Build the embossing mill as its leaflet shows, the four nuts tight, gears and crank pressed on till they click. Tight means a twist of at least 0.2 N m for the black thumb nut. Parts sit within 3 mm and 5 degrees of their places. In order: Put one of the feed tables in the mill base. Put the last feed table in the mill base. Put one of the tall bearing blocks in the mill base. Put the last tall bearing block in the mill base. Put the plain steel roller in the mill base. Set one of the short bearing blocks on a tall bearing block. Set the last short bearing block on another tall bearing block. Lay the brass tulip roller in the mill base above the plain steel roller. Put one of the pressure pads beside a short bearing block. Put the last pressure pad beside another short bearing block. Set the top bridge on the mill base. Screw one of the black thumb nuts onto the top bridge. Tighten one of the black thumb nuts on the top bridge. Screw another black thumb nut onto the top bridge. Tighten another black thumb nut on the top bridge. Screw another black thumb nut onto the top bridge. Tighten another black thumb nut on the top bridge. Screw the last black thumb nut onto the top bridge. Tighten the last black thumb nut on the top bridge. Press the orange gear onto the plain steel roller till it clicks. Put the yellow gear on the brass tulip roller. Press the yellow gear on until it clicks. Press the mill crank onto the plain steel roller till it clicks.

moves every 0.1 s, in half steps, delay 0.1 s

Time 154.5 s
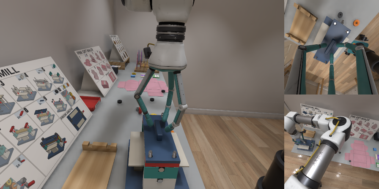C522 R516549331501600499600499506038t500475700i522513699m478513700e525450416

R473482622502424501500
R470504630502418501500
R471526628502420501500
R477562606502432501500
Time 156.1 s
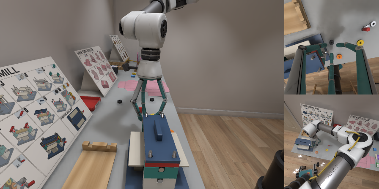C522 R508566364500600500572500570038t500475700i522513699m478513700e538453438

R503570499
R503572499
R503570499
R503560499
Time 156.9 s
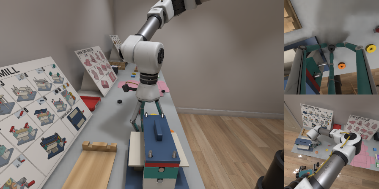C522 R508584364500600500572500570038t500475700i522513699m478513700e535461432

hold
hold
Rt500503500i498499500m503498500
Rt500505500i496498500m505497500
Rt500505500
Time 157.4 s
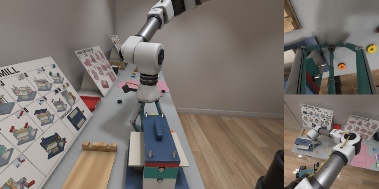C522 R508584364500600500572500570035t500477700i521513699m480512700e535461432

Rt500505500i496498500m505497500
Rt500505500i497498500m505497500
Rt500505500i497498500m505497500
Rt500505500i497497501m505497500
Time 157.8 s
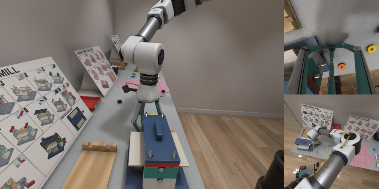C522 R508584364500600500572500570023t500483700i517510699m486508700e535461432

Rt500503499i497498499m504497498
Rt500508497i490494496m511494495
Rt500513495i483490493m517490493
Rt500514495i482490493m518490493
Rt500511496i485491494m514492494
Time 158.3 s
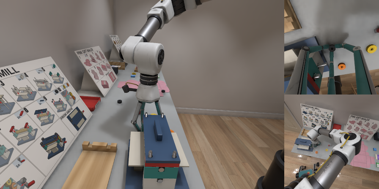C522 R508584364500600500572500570019t500485699i516509699m487507699e535461432

Rt500508497i488493495m512494495
R503492499m512494496
R503470499
R503440499
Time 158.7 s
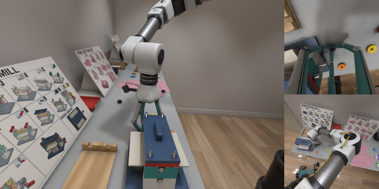C522 R508584364500600500572500570019t500485699i516510699m488507699e535461432

R501404498e511456526
R501376498
R502358496500496500500
R504354493501492498500
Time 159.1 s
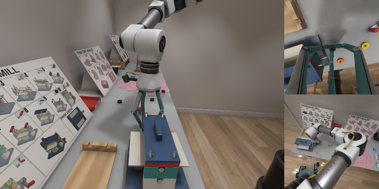C522 R508572364500600499572501570019t500485699i516510699m487508699e537456436

R505364478501474498500t500509497i486492495m514493495
R504382459503452499500t500511497i484491494m516492494
R504416438503428499500t500512496i482490493m517491493e474468468
R504448422502410501500t500508498i487493496m512494496
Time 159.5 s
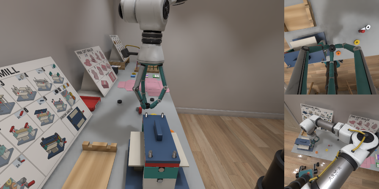C522 R508551361500600499563501577019t500485699i516510699m488508699e539448439

R504474413500400500500
R504488409500394500500
R506494410500392500500i486492495m513493495
R506496410500392500500t500510497i485491494m515492494
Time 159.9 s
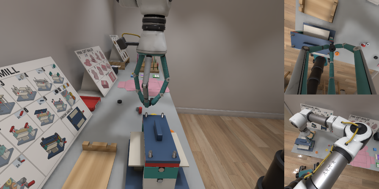C522 R508545349500600500517500598019t500485699i516510699m487508699e532445430

R506496410500392500500t500511496i483490493m517492493
R505496407500392500500t500512496i482489493m518491493e466500420
R505496407499392502500e470498422
R505498407499392502500e473498424
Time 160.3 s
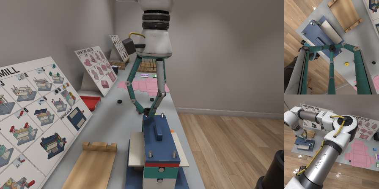C522 R508545335500600500460500591019t500486699i516510699m488507699e526446417

R506498410499392502500i483490493
R503496411500392500500t500510497i484491494m515493494
R504496413500396500500t500511496i482490493m517492493
R505500419500404500500
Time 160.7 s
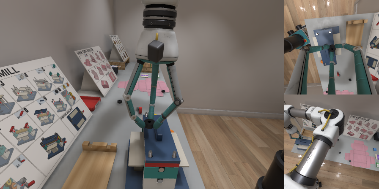C522 R508545320500600500416500554019t500486699i516510699m488507699e521446404

R505512437497426501500
R505522457497448501500t500507498i488493496m512495496
R503520477
R502512488500486500500i487492495
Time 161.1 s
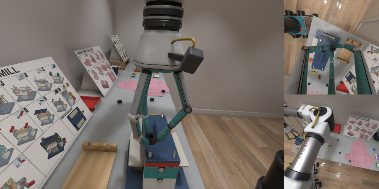C522 R509546309500600500401500512019t500485698i516510699m488507699e519448394

R503504495
hold
hold
hold
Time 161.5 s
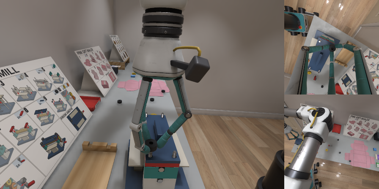C522 R509548308500600500400500506019t500485699i516509699m488508699e519449392

hold
R504504502
R505510503
R504516505i486493495
R505518503
R504520500
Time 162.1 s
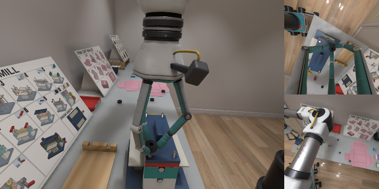C522 R509550309500600500400500506019t500485699i516510699m488508699e519450393

R503520499
hold
R503508499500506500500
R503502499500542500500
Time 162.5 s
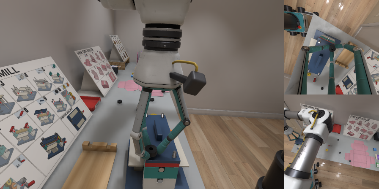C522 R509553309500600500400500506019t500485699i516510699m488508699e519451392

R503500499500584500500e500498500
R503500499500616500500
R503500499502632501500i485493495
R503500499502638501500
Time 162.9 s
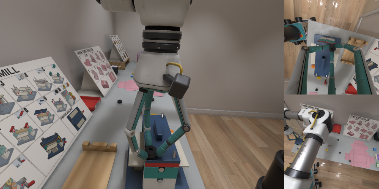C522 R509553309500600500408501539019t500485699i516509699m488508699e519451392

R503500499500640500500t501509498i483493494m513493495
R502500501500642500500t501510497i481492493m515493494
R502498501500642500500t501512497i480492493m516492494e501506503
R502498501500642500500t501512496
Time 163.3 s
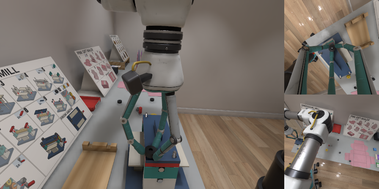C522 R509553308500600500459500591019t500484699i516509699m488507699e519452392

R502498501500642500500t501513496i480492493
R501500503500642500500t501513496
R503500504500642500500e500502500
R503500504501642498500
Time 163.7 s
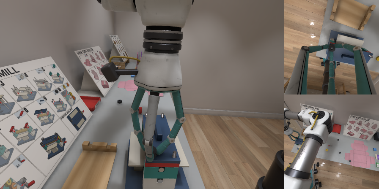C522 R509553308500600499534501594019t500484699i515509699m488506699e520453393

R503498504503642499500
R503500504501642498500
R504500505503642499500
R504500505500642500500
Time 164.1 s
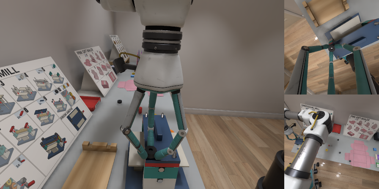C522 R509553308500600499590500544019t500484699i514509698m487506699e520453393

R506500506501642498500t501513496i483490493m518495494e501504503
R506500506501642498500
R506500506501642498500
R507500504501642498500i484489493m520495493
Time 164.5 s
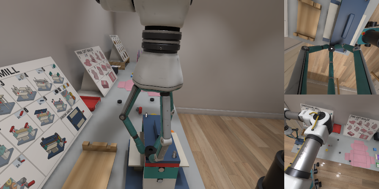C522 R508553308500600499595500469019t500484699i513509698m486506699e520454393

R507500504501642498500
R507500504501642498500
R508500502501634498500e501504503
R508498502501598498500
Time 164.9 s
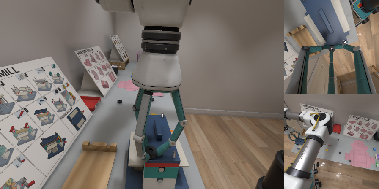C522 R508553308500600499547499412019t500485699i514510698m486507700e520455394

R509498500501558498500
hold
Rt500510497i484488494m520494493
hold
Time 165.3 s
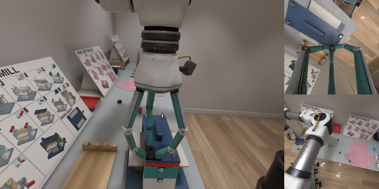C522 R508553309500600500506500400019t500486699i514510698m486508700e520455393

hold
R509500500500498500500t500508498i488491495m515495495
R509500500500488500500t500503499i496497498m505498498
R509498500500450500500t500499500i501500500m499500500
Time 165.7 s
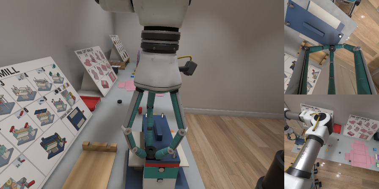C522 R508553309500600499504499400019t500486699i515510699m486508700e520455393

R507498499503406499500t500498500i501500500m499501500
R507498499503372499500t500498500i502500500m500501500
R506498497500356500500t500497500i502501500m501502500
R506498497500350500500t500494500i505503500m497505500
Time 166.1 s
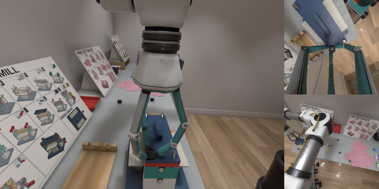C522 R508553309500600500549500413024t500483699i516511699m481507700e520455393

R505498498500348500500t500493500i505502500m497506499e499494497
R503496499500348500500i503500500
R501496498500348500500i501499501m499501500
R502498496500348500500m500499500
